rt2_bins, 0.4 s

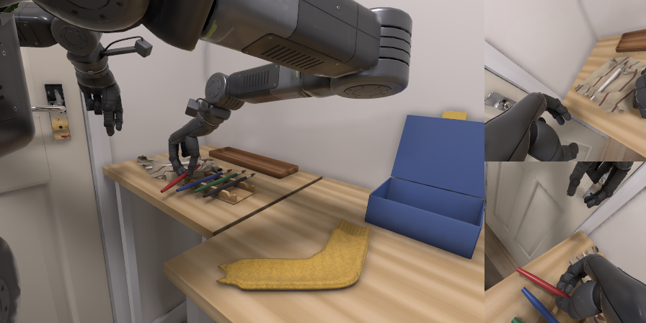R 406 -294 45, 0 0 -100, 61 79 0, 7, tips 15 35 125, 23 57 125, 6 57 125, -10 41 59, -21 40 54. L 427 -132 152, 1 0 -100, -100 -5 -1, 38, tips 15 -20 125, 24 -73 126, 7 -73 125, -10 -40 66, -22 -39 60. Base. Camera -242 -285 273, 93 -22 -30, -22 -97 3

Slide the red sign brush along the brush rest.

0 123 118 134 128 128 126 255 128 128 128 128 128 128 128 128 128 128 128 128 128 128 128 128 128 128 128 128 128 154 128 128 128 128 128 128 128 128 128 128 128 128 128 128 128 128 128 128
